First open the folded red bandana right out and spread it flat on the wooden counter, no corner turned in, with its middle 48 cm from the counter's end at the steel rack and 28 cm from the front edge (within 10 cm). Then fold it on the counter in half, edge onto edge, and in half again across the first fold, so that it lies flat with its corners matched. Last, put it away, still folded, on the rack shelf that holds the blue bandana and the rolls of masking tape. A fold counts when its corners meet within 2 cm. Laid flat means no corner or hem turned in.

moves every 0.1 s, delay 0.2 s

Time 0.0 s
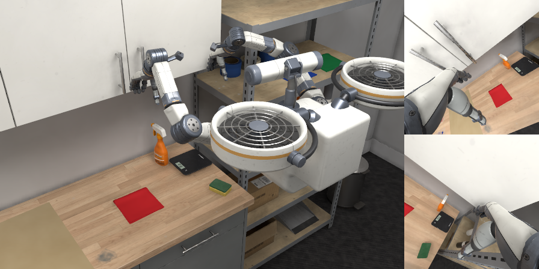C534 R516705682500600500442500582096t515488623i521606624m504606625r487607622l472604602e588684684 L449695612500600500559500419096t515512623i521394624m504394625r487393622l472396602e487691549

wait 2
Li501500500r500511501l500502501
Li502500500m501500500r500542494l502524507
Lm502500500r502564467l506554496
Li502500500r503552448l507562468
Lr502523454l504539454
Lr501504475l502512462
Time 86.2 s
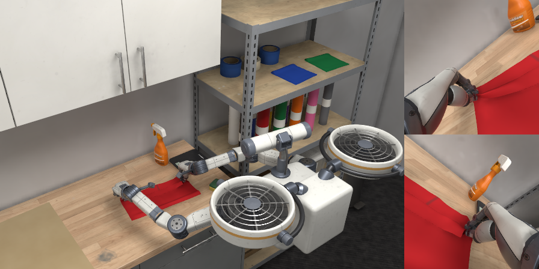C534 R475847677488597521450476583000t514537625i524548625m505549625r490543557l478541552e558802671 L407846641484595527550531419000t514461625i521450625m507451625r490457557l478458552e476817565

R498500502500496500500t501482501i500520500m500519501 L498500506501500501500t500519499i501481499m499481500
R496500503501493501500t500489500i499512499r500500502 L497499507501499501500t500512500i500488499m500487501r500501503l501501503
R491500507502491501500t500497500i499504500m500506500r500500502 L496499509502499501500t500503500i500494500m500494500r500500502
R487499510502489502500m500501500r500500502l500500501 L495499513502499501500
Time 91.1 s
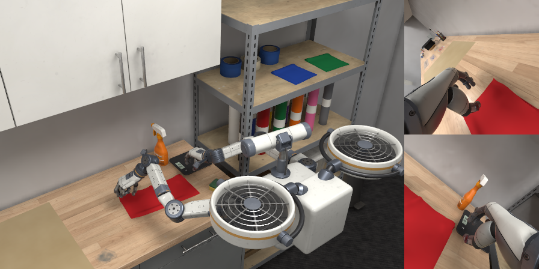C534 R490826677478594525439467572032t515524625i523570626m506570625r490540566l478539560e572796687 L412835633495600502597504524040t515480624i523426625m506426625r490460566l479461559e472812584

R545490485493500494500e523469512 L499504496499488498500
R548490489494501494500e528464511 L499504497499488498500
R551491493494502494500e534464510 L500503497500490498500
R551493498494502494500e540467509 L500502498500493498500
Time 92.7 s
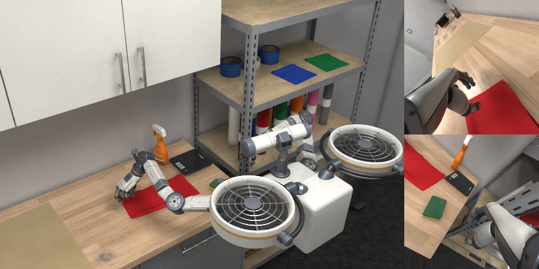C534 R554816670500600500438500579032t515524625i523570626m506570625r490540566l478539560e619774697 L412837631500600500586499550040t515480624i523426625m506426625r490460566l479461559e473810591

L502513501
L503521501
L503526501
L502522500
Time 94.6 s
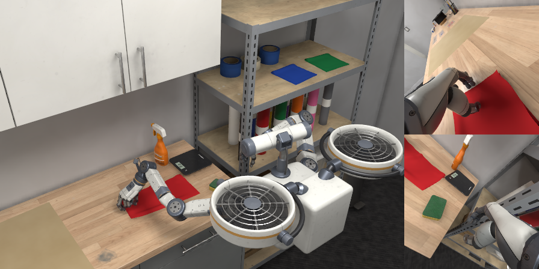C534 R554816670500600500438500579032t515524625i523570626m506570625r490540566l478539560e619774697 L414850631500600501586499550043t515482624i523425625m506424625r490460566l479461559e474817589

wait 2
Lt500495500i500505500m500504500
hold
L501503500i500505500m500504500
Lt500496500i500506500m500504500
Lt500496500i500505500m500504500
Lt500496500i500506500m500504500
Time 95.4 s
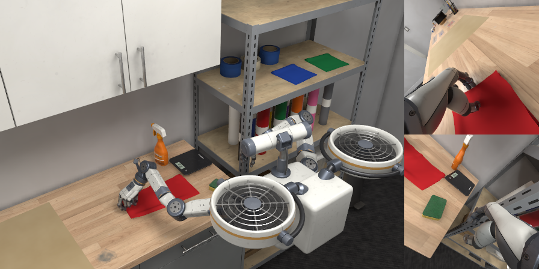C534 R554816670500600500438500579032t515524625i523570626m506570625r490540566l478539560e619774697 L414850631500600501587499550035t515479624i524429626m506428625r490460566l479461559e474817589

Lt500496500i500506500m500504500
Lt500495500i500506500m500504500
Lt500495500i500506500m500504500
Lt500494500i500507499m500505500
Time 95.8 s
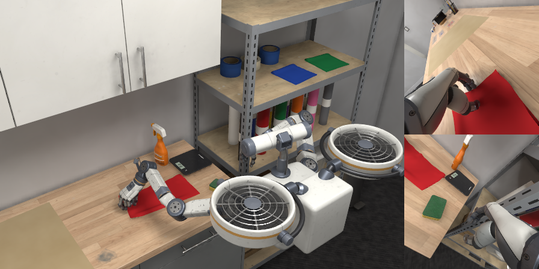C534 R554816670500600500438500579032t515524625i523570626m506570625r490540566l478539560e619774697 L414850631500600501586499550028t515477625i524435626m506433625r490460566l479461559e474817589

Lt500494500i500508499m500505500
Lt500493499i500507499m500505500
Lt500493500i500505500m500505500
Lt500493500i500505500m500505500
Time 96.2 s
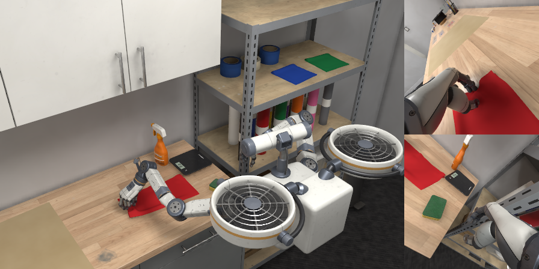C534 R554816670500600500438500579032t515524625i523570626m506570625r490540566l478539560e619774697 L414850631500600501586499550017t515473625i524443625m506439625r490460566l479461559e474817589

Li500505500m500505500
L499503499t501493499i500506499m500505500
Lt500492499i499506499m500506500
Lt500492499m500506500
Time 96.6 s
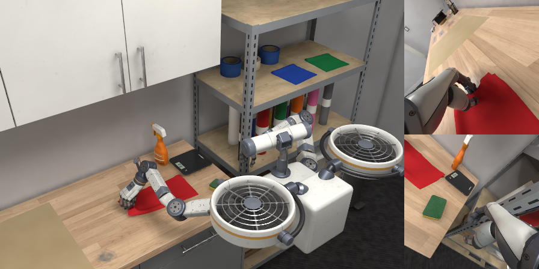C534 R554816670500600500438500579032t515524625i523570626m506570625r490540566l478539560e619774697 L414850631500600501586499550007t515468625i524449626m507444626r490460566l479461559e474817589

L500503500m500506499
Lt500496499i499500500m500502499
Lt501485496i498506498m499506497r500500499l500500499
Lt503475490i496511495m498510494r500500497l500500498
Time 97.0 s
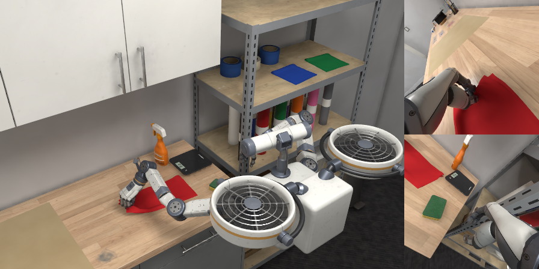C534 R554816670500600500438500579032t515524625i523570626m506570625r490540566l478539560e619774697 L414850631500600501586500550000t515465625i524451625m507449626r490460566l479461559e474817589

Lt504468486i495515493m498514492l501500497
Lr500500497
Lr500500497l501499497
L500504500t504468486
Lm498515492r500500497l500500498
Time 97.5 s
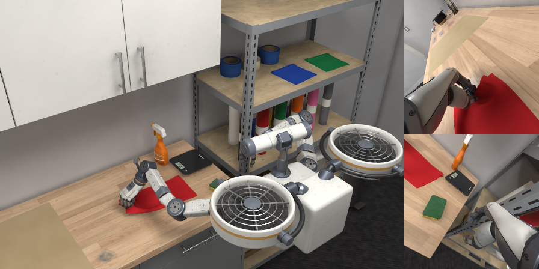C534 R554816670500600500438500579032t515524625i523570626m506570625r490540566l478539560e619774697 L414850631500600501586499550000t515464625i525452625m507449626r490460563l479461556e474817589

Lr500499497l500500498
Ll500500498
Lr500499497l500499498
hold
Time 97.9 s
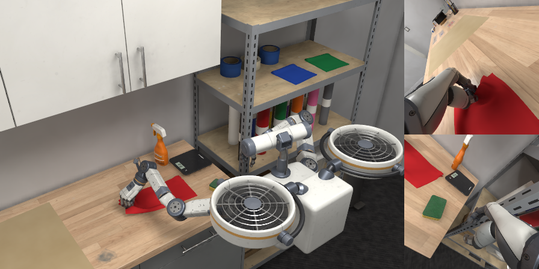C534 R554816670500600500438500579032t515524625i523570626m506570625r490540566l478539560e619774697 L414850631500600501586500550000t515464625i526452625m506449626r490459559l479460553e474817589

Lr500499498l500499499
Ll500499499
Lr500499499
L500502500r500499499l500499499
L502497501
L504489502
L507479504
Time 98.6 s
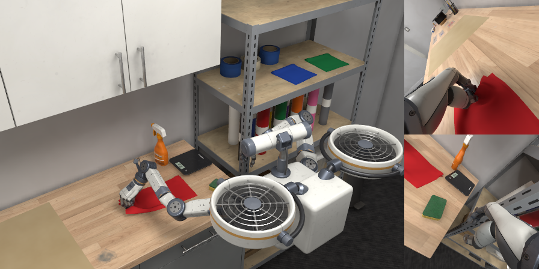C534 R554816670500600500438500579032t515524625i523570626m506570625r490540566l478539560e619774697 L414850631500600500586499550000t515464625i526452625m506449626r490458556l478458551e474817589

L510474505
L513474507
L515476508
L517477509e498488506
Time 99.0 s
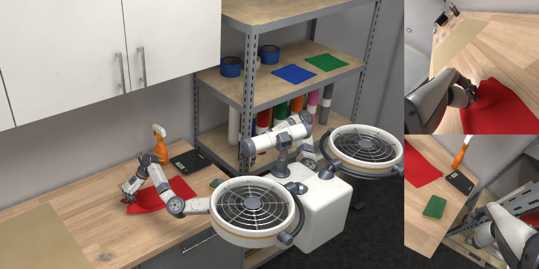C534 R554816670500600500438500579032t515524625i523570626m506570625r490540566l478539560e619774697 L418840634500600501586500550000t515464625i526452625m506449626r490457556l478458551e474814590

L516479509e496479500
L513483507e495473496
L509489504e497479495
L504495502e499490498
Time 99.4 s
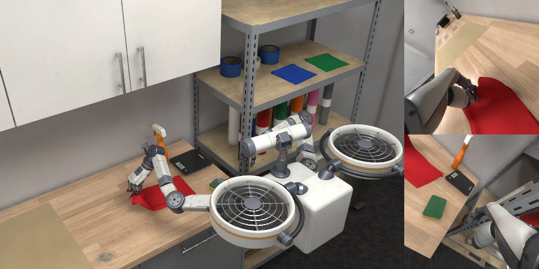C534 R554816670500600500438500579032t515524625i523570626m506570625r490540566l478539560e619775697 L425831637500600500586500550000t515464625i526452625m506449626r490457556l478458551e472806591

L501499501
L500500500
hold
hold
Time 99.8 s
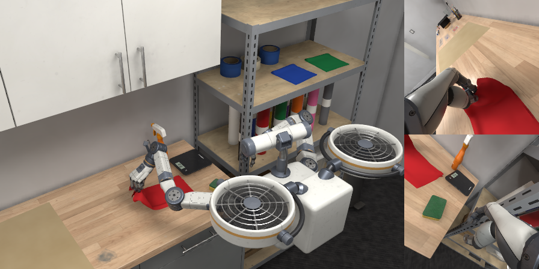C534 R554816670500600500438500579032t515524625i523570626m506570625r490540566l478539560e619774697 L426829638500600501586500550000t515464625i526452625m506449626r490457556l478458551e472803590

hold
hold
hold
hold
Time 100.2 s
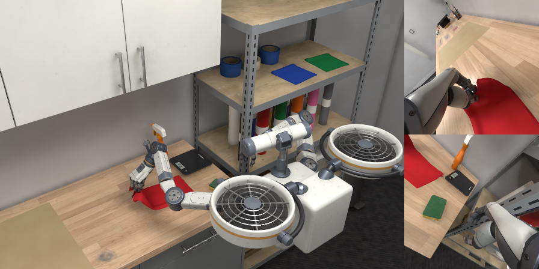C534 R554816670500600500438500579032t515524625i523570626m506570625r490540566l478539560e619774697 L426829638500600501586500550000t515464625i526452625m506449626r490457556l478458551e472803590

hold
L506496504e499491501
Re500501500 L514492508e499481500
Re501500500 L521488513e500473502
L527486516e502468506
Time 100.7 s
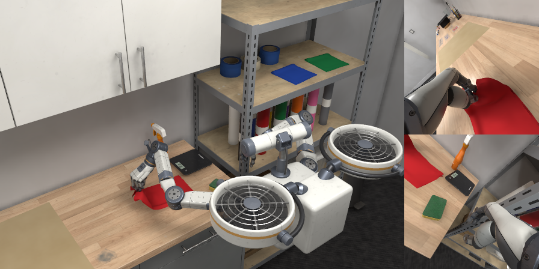C534 R554816670500600500438500579032t515524625i523570626m506570625r490540566l478539560e619775697 L429828640500600501586500550000t515464625i526452625m506449626r490457556l478458551e472800590

L530486518499500499500e505469509
L532489518e506474512
L532497518e506481512
L532505517e506486512
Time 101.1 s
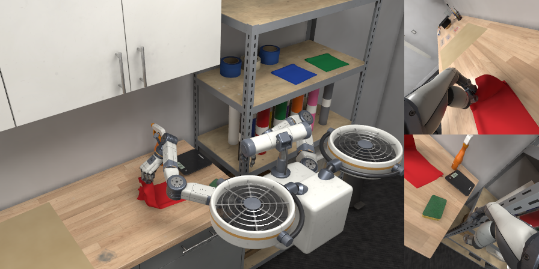C534 R554816670500600500438500579032t515524625i523570626m506570625r490540566l478539560e619774697 L441822647500600500586500550000t515464625i526452625m506449626r490457556l478458551e474787594

L530514517e506490514
L528520516e506492515
L526523515e506494514
L526524514e507494516
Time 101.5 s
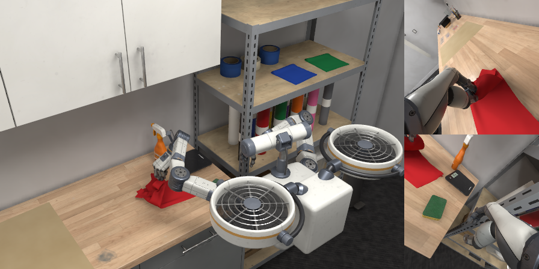C534 R554816670500600500438500579032t515524625i523570626m506570625r490540566l478539560e619774697 L454827655500600500586500550000t515464625i526452625m506449626r490457556l478458551e476782599

L526524514e508494517
L525524514e510494519
L523524513e510497519
L520522511e507504517
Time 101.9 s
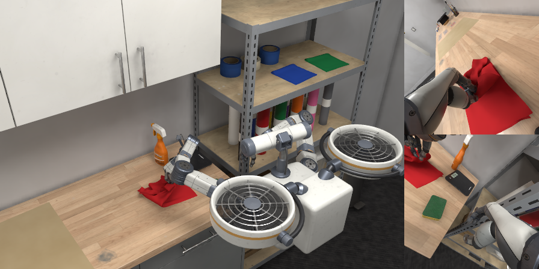C534 R554816670500600500438500579032t515524625i523570626m506570625r490540566l478539560e619774697 L465838661500600500586500550000t515464625i526452625m506449626r490457556l478458551e480779607

L515518508e505506514
L509512505
L504505503
L501501501
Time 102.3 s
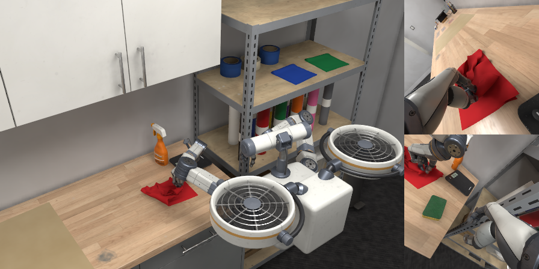C534 R554816670500600500438500579032t515524625i523570626m506570625r490540566l478539560e619774697 L472846665500600500587500550000t515464625i526452625m506449626r490457556l478458551e482781613

hold
hold
hold
hold
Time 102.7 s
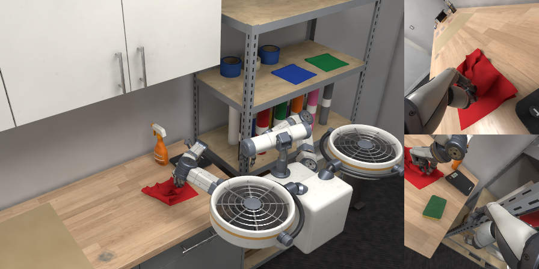C534 R554816670500600500438500579032t515524625i523570626m506570625r490540566l478539560e619774697 L472846665500600500587500550000t515464625i526452625m506449626r490457556l478458551e482781613

hold
hold
hold
hold
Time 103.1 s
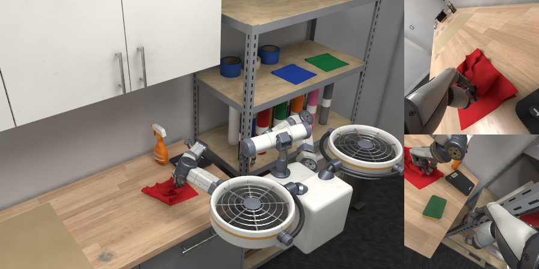C534 R554816670500600500438500579032t515524625i523570626m506570625r490540566l478539560e619774697 L472846665500600500587499550000t515464625i526452625m506449626r490457556l478458551e482781613

hold
hold
L501500501t503469486i494512494m499514492
L502500502t502481492i496503498m500504495r500501502l501501502
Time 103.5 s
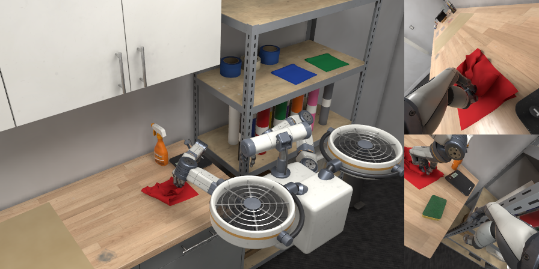C534 R554816670500600500438500579032t515524625i523570626m506570625r490540566l478539560e619774697 L472846665500600500587500550000t515464625i526452625m506449626r490457556l478458551e482781613

L503500503t500501498i499488501m501489499r500502507l501502505
L504500503t500512500i499481501m500486500r500502506l501503506
L505501504t500516500i500482500m500482500l500502506
L506501505t500513501i499486500m500488501r500500502
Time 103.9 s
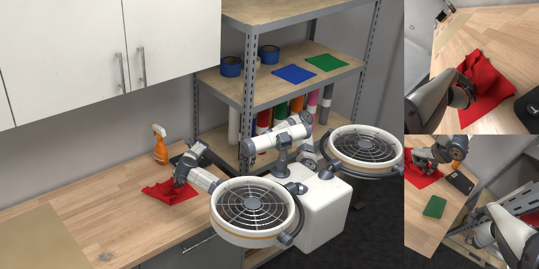C534 R554816670500600500438500579032t515524625i523570626m506570625r490540566l478539560e619774697 L473846666500600500587500550008t515464624i525443626m507441625r490459561l479460555e483781614

L509501508t500505500i499494500m500494500r500500502l500500503
L513501511i499498500
L518501514r500500502
L521499516r500500502
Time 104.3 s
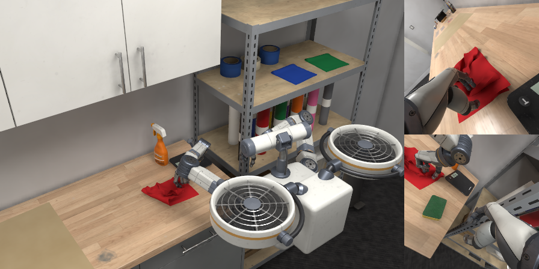C534 R554816670500600500438500579032t515524625i523570626m506570625r490540566l478539560e619774697 L477846669500600500587500550032t515477624i524430626m506430625r490460564l478461559e485782618

L523497518e517498520
L521493517e520490519
L516481513e517485512
L509470507e511484504
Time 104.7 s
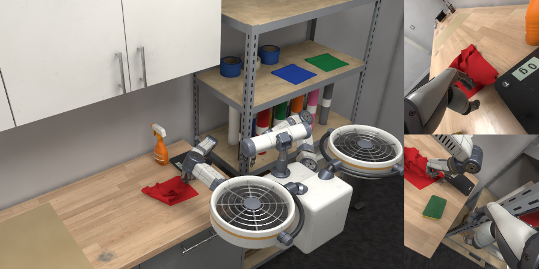C534 R554816670500600500438500579032t515524625i523570626m506570625r490540566l478539560e619774697 L487845677500600500587500550032t515477624i523430626m506430625r490460566l479461560e492781626

L500463500e504482495
L490461493e500476488
L476469484500502500500e492476477
L464479477500505500500e483483468
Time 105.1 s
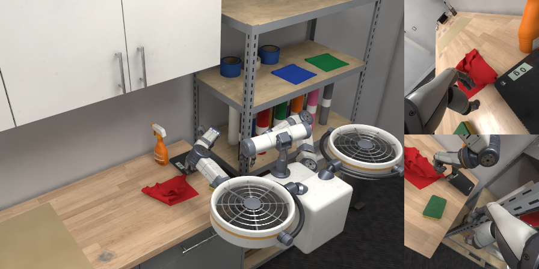C534 R554816670500600500438500579032t515524625i523570626m506570625r490540566l478539560e619774697 L487830677500600500587500550032t515477624i523430626m506430625r490460566l479461560e495772624

L456488472500506500500e478491463
L455494472500507500500
L454496471500507500500
L456497472500506500500
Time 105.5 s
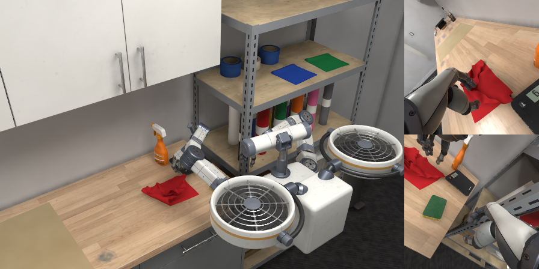C534 R554816670500600500438500579032t515524625i523570626m506570625r490540566l478539560e619775697 L470824666501600501591499542032t515477624i523430626m506430625r490460566l479461560e486768609

L464498478500505500500
L473498484500504501500
L486499491
hold
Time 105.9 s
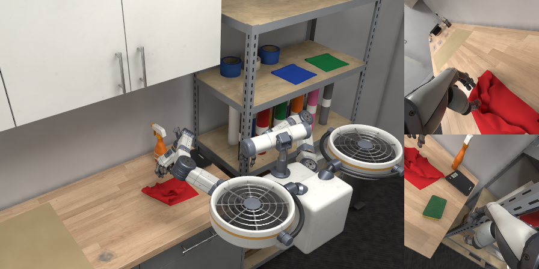C534 R554816670500600500438500579032t515524625i523570626m506570625r490540566l478539560e619774697 L454823656501600501594499535032t515477624i523430626m506430625r490460566l479461560e480770596

hold
hold
hold
L506505500500498500500t500502500i500498500m500498500
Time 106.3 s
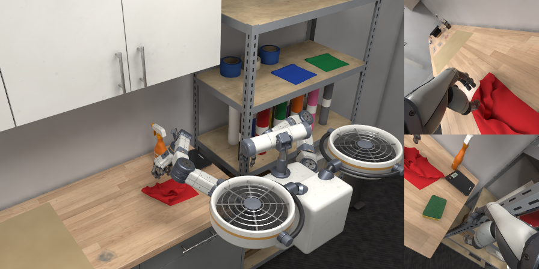C534 R554816670500600500438500579032t515524625i523570626m506570625r490540566l478539560e619774697 L453823655500600501594500535032t515477624i523430626m506430625r490460566l479461560e480770595

L512511499500496500500
L519517497499494500500
L524521496499492500500
L525523497500491500500
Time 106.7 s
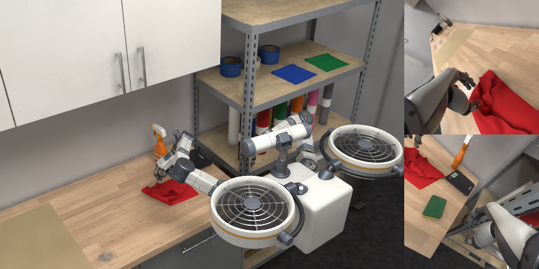C534 R554816670500600500438500579032t515524625i523570626m506570625r490540566l478539560e619774697 L458827655500600500592500540036t515478624i523428626m506428625r490460566l479461560e480771597

L523525497500491499500
L516527498
L507527499500498500500
L502521500
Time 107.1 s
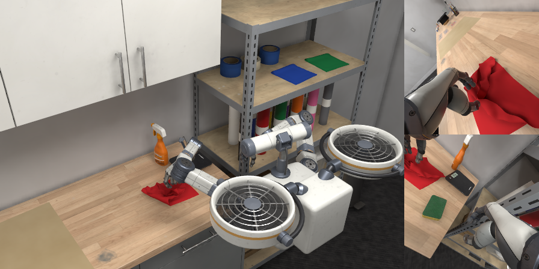C534 R554816670500600500438500579032t515524625i523570626m506570625r490540566l478539560e619774697 L467838654500600500587500550036t515479624i523428626m506428625r490460566l479461560e479774601

L501513500
L500506500
hold
hold
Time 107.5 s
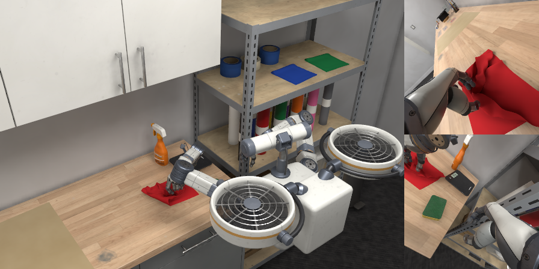C534 R554816670500600500438500579032t515524625i523570626m506570625r490540566l478539560e619774697 L468844653500600500586500550036t515479624i523428626m506428625r490460566l479461560e478777602

hold
Lt500494500i500505500m500505500
hold
Li500506500m500505500
Lt500495500i500506500m500505500
